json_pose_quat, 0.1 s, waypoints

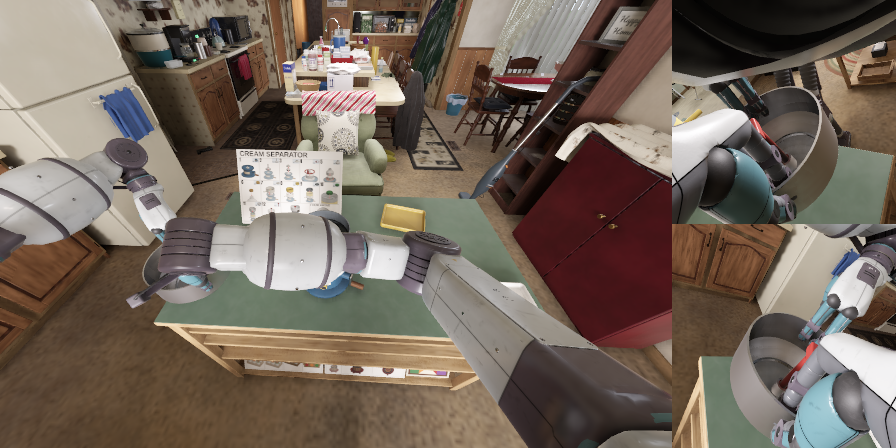R 486 333 952, 0 0 -100, 68 73 0, 0, tips 21 49 153, 29 66 155, 5 67 154. L 620 475 949, 0 -1 -100, 68 73 -1, 0, tips 21 -50 153, 32 -66 155, 5 -68 155. Base. Head 0 45. Camera 191 1 1459, 71 0 -71, 0 -100 0
{"right": {"position": [0.486, 0.333, 0.952], "rotation": [0.001, 0.367, 0.930, -0.002], "gripper": 0.000, "thumb": [0.021, 0.049, 0.153], "index": [0.029, 0.066, 0.155], "middle": [0.005, 0.067, 0.154]}, "left": {"position": [0.620, 0.475, 0.949], "rotation": [0.001, 0.367, 0.930, -0.005], "gripper": 0.000, "thumb": [0.021, -0.050, 0.153], "index": [0.032, -0.066, 0.155], "middle": [0.005, -0.068, 0.155]}, "base": [0.000, 0.000, 0.000], "head": [0.002, 0.784]}

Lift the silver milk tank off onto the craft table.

{"right": {"position": [0.484, 0.333, 0.913], "rotation": [0.000, 0.357, 0.934, -0.002], "thumb": [0.027, 0.083, 0.136], "index": [0.029, 0.038, 0.142], "middle": [0.007, 0.057, 0.149]}, "left": {"position": [0.622, 0.473, 0.913], "rotation": [0.000, 0.359, 0.933, -0.002], "thumb": [0.026, -0.082, 0.137], "index": [0.029, -0.042, 0.144], "middle": [0.006, -0.056, 0.148]}}
